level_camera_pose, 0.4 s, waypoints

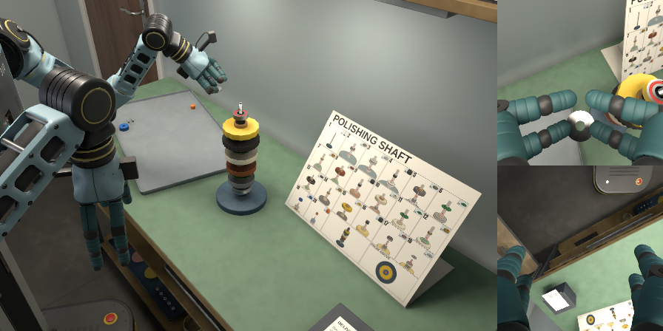R -208 459 451, 0 100 0, -20 0 98, 112, tips 19 -66 131, 19 66 131, -19 66 131, -19 -66 131. L -66 497 1018, 69 71 16, 23 0 -97, 6, tips 19 12 107, 19 -11 107, -19 -17 110, -19 17 109. Base. Camera 812, 0 60 80, 100 0 0
R448615363500600500480500598112t500500500i500500500m500500500r500500500 L483624505569571516523500403006t500500500i500500500m500500500r500500500 B500500500

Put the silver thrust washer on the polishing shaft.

L495618485569570515521500402006m500505496r500495497
